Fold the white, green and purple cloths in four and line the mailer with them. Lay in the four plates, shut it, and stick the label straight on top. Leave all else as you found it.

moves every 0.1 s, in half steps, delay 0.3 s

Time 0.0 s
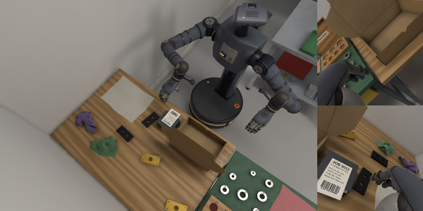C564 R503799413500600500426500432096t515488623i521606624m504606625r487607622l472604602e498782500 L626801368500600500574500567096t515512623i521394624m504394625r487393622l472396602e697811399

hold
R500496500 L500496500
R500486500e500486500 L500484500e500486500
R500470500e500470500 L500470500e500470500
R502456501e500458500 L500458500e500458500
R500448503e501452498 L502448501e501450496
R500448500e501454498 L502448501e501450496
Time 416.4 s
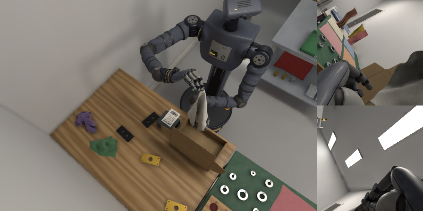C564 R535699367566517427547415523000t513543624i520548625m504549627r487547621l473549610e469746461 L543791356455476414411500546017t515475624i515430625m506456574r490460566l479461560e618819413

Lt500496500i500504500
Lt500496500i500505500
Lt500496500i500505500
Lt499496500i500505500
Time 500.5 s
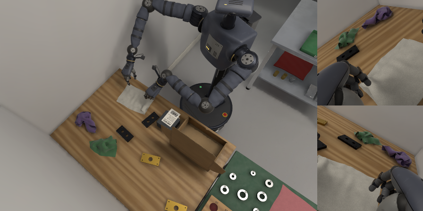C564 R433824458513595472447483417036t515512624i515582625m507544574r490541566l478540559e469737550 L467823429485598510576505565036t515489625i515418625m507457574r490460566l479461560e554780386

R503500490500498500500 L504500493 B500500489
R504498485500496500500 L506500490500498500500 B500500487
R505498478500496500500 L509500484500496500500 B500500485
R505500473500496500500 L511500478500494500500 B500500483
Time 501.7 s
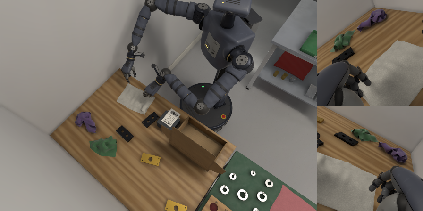C564 R432824464512595471445482419036t515512624i515582625m507544574r490541566l478540559e473739554 L465824433485598511578505562036t515489625i515418625m507457574r490460566l479461560e547781383

R510500448500492500500 L521500460500490500500 B500500477
R510500448500490500500 L521500460500490500500e522494474 B500500478
R511500449500490500500 L519500461500492500500 B500500479
R510500451500492500500 L519500461498492499500 B500500481
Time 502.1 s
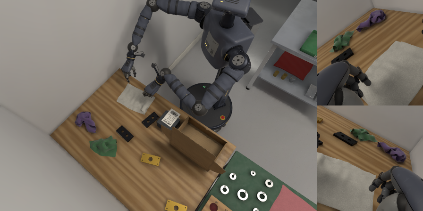C564 R432824464512595471444483419036t515512624i515582625m507544574r490541566l478540559e476740553 L465824433485598511578505562036t515489625i515418625m507457574r490460566l479461560e544781382

R507498454500492500500 L518500463498492499500 B500500482
R508498457500492500500 L516500466500492500500 B500500484
R509500461499494502500 L515500470500492500500 B500500486
R508500465499494502500 L513500472500494500500 B500500489
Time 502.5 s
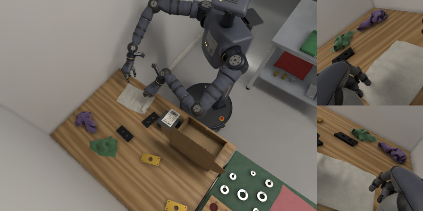C564 R432824463512595472445483418036t515512624i515582625m507544574r490541566l478540559e478741552 L466824432485598510578505562036t515489625i515418625m507457574r490460566l479461560e542780379

R507500470500494500500 L512498476500494500500 B500500491
R505500473500496500500 L512500479 B500500494
R504500480500498500500 L509500484500496500500 B500500496
R504498483500498500500 L506500487e505492491
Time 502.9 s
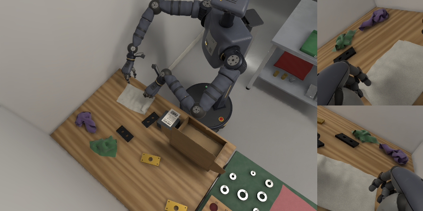C564 R433824461512595472446482418036t515512624i515582625m507544574r490541566l478540559e479743550 L466823431485598510577505564036t515489625i515418625m507457574r490460566l479461560e542780377

R502498488500498500500 L505500491500498500500
R502498491500498500500 L505500494
R502500494 L504500495
hold
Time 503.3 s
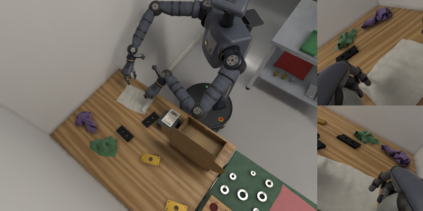C564 R433824459513595472447483417036t515512624i515582625m507544574r490541566l478540559e479743548 L467824429485598510576505565036t515489625i515418625m507457574r490460566l479461560e543779376

hold
hold
R502498501500504500500 L497498497499502502500
R506498502498508499500 L491496492499506502500
R510494501498516499500 L483494486499512504500
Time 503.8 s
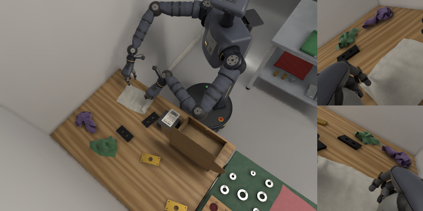C564 R433824458513595472447483417036t515512624i515582625m507544574r490541566l478540559e479743547 L468824428485598510576505565036t515489625i515418625m507457574r490460566l479461560e543779375

R514494502500524497500 L476492482499516507500
R517490499500528497500 L473494480499520507500
R518492500498528496500 L471496478499522504500
R516494500498528496500 L473496480499522504500
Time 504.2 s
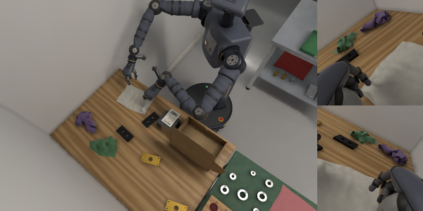C564 R435823458511595470438483424036t515512624i515582625m507544574r490541566l478540559e479737547 L464823426483598510581508558036t515489625i515418625m507457574r490460566l479461560e545778373

R513496500498528496500e505466478 L471494481499522504500
R513496498497530497500 L472496484499522504500
R514498499498530496500 L473498488499522504500
R514500496498528496500e504484480 L475498489500524503500
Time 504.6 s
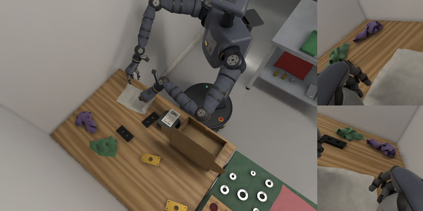C564 R438821458507594466423483439036t515512624i515582625m507544574r490541566l478540559e480728542 L458822421482598512589511544036t515489625i515418625m507457574r490460566l479461560e547775370

R512500495498528496500e502494486 L475498492500524503500
R514502496498528496500e501500490 L475498495499524502500
R512500495498528496500e499504492 L477500499500524500500
R514502493498528496500e497514495 L477500502500524500500
